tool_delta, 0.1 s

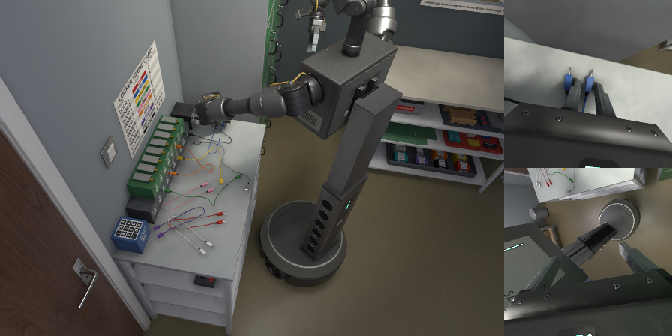R 309 869 1414, -8 83 -55, 3 55 83, 110. L -99 1330 1399, 8 91 41, 98 0 -19, 26. Base. Camera 1348, 3 77 63, 100 -5 0

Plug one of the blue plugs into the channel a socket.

R499500500 L499501502500501500474 B500500500
